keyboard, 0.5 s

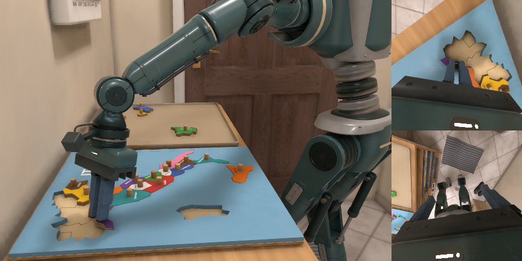R 370 44 1424, 0 100 0, 81 0 59, 110. L -171 338 556, -15 97 -19, -78 0 63, 10. Base. Camera 375, 0 32 95, 100 0 0

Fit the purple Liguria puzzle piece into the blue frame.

L> f3 x10
